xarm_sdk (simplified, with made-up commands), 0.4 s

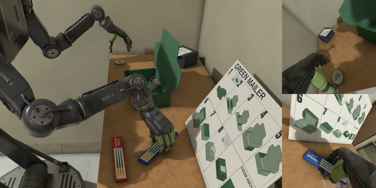R 587 -277 815, 0 0 -100, 73 -69 0, 37, tips 14 20 125, 21 72 126, 4 71 125, -13 71 122, -28 73 109. L 474 385 887, 0 0 -100, -99 -14 0, 82, tips 15 2 124, 21 -95 126, 4 -95 125, -12 -95 121, -28 -95 107. Base. Camera 440 -937 1422, 10 85 -52, 99 -10 2
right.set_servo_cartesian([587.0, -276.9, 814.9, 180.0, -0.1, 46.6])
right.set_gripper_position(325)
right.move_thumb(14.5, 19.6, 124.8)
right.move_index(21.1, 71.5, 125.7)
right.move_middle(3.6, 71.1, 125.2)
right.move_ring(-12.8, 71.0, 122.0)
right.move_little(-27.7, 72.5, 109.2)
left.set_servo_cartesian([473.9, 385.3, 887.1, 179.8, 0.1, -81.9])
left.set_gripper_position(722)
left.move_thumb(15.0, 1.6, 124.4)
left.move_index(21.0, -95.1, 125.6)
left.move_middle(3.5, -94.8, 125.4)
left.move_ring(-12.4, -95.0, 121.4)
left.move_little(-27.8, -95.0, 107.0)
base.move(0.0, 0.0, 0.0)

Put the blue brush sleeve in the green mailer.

right.set_servo_cartesian([587.0, -278.2, 827.3, 180.1, 0.1, 46.6])
right.set_gripper_position(152)
right.move_thumb(15.9, 34.7, 122.1)
right.move_index(21.1, 63.7, 124.3)
right.move_middle(3.6, 67.0, 125.1)
right.move_ring(-12.8, 66.4, 121.5)
right.move_little(-27.7, 66.2, 109.1)
left.set_servo_cartesian([474.6, 384.9, 886.9, 179.8, 0.1, -81.9])
left.set_gripper_position(720)
left.move_thumb(15.1, 1.5, 124.4)
left.move_index(21.0, -95.3, 125.6)
left.move_middle(3.5, -95.0, 125.4)
left.move_ring(-12.3, -95.2, 121.4)
left.move_little(-28.2, -96.6, 106.3)
base.move(-0.1, 0.0, 0.0)
